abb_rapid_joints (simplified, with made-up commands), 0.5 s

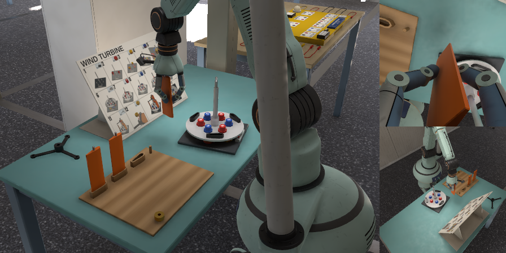R joints 20 11 114 5 46 81, 381 -141 168, 0 0 -100, -25 -97 -1, 9, tips 0 -14 147, 10 6 144, -10 7 145. Torso joints 230. Base. Camera -242 794 713, 44 -75 -50, -86 -50 0
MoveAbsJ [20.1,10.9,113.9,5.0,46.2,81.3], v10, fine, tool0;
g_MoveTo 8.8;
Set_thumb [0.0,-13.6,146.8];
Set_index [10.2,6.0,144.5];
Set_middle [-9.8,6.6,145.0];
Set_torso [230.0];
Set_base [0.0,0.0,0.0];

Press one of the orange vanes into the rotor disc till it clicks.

MoveAbsJ [23.6,11.5,113.6,5.2,46.0,98.8], v60, fine, tool0;
g_MoveTo 0.0;
Set_thumb [-0.5,5.0,136.3];
Set_index [9.1,-3.8,141.5];
Set_middle [-2.8,-8.4,137.9];
Set_base [-0.1,0.0,0.0];
